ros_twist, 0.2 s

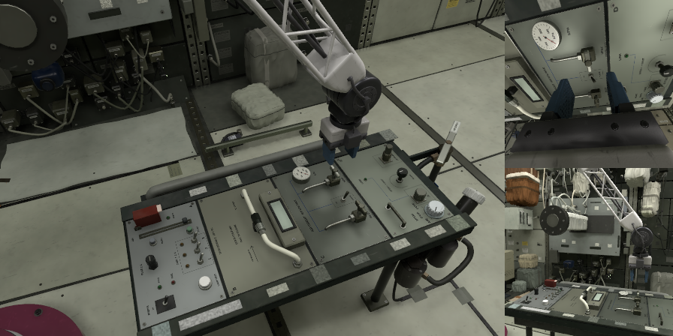R 1050 72 116, 0 0 -100, 100 0 0, 50. Camera 660 -466 735, 20 66 -72, 94 -34 -5

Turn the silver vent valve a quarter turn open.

twist: {linear: {x: -0.001, y: 0.005, z: -0.059}, angular: {x: 0.00, y: 0.00, z: 0.00}}
gripper: {position: 0.044}
